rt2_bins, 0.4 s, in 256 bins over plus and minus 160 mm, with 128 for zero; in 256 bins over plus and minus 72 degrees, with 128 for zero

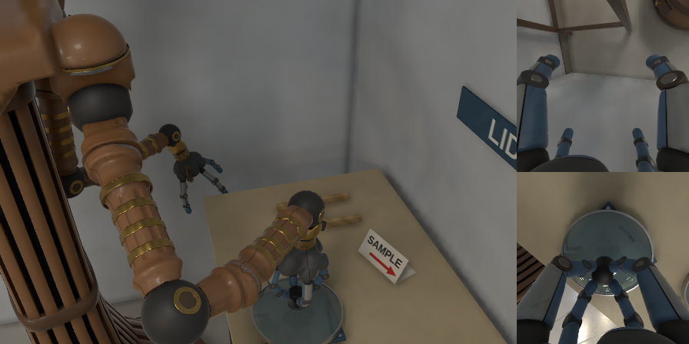R 410 -446 907, -3 10 -99, -29 -95 -9, 38, tips 0 -29 179, 28 1 178, 1 28 178, -29 1 179. L 503 346 702, 33 -10 -94, -85 -45 -25, 195, tips 0 110 179, 110 0 179, 0 -110 179, -110 0 179. Base. Camera -99 -1219 1911, 39 72 -57, 86 -50 -5

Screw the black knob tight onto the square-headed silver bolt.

0 128 129 127 122 123 200 191 128 124 129 134 128 128 128 133 128 124 128 128 128 128 128 128 128 128 0 128 128 128 128 128 128 128 128 128 128 128 128 128 128 128
